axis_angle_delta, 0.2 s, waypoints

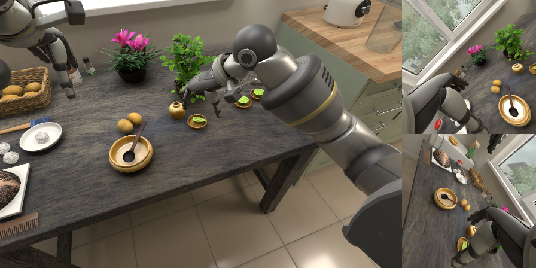R 558 -165 181, 7 -7 -100, 70 71 0, 74, tips 12 -4 105, 20 83 106, 6 82 106, -9 34 55, -18 33 50. L 592 81 306, 0 0 -100, -100 0 0, 81, tips 13 10 103, 18 -89 104, 3 -89 105, -11 -90 102, -24 -88 86. Camera 195 -27 530, 62 -23 -75, -35 -94 0

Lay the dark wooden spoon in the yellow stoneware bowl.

right position: -0.1 -0.5 0.1; rotation: 0.59 0.81 0.06 0.3; gripper: 8.1; thumb: 0.1 -0.7 -0.1; index: 0.0 0.6 -0.1; middle: 0.0 0.8 0.0; ring: 0.0 0.0 0.0; little: 0.0 0.0 0.0
left position: 0.0 0.0 0.0
